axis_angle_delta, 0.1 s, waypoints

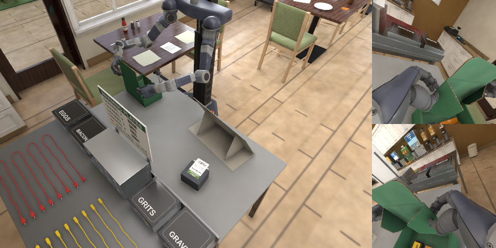R 649 -118 964, 1 90 -43, 100 -5 -8, 8, tips 14 35 123, 23 58 125, 10 58 124, -11 43 56, -22 42 51. L 661 109 963, -7 -90 -42, -100 4 8, 4, tips 14 -41 121, 22 -60 124, 7 -60 123, -9 -41 58, -22 -41 52. Base. Camera 1352 1228 2035, -47 -47 -75, -71 71 0

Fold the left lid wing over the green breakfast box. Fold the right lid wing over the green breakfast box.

right position: -0.4 -4.9 0.0; rotation: 0.43 0.27 0.86 0.1; gripper: 3.1; thumb: 0.1 -1.0 0.1; index: 0.0 1.3 0.0; middle: -0.1 1.1 0.1; ring: 0.0 -0.1 0.4; little: 0.0 -0.1 0.4
left position: 0.0 4.2 0.2; gripper: 2.5; thumb: 0.1 1.3 0.3; index: 0.1 -0.8 0.1; middle: 0.0 -0.8 0.1; ring: -0.1 0.0 0.6; little: 0.1 0.2 0.3
base: 0.0 0.0 0.0
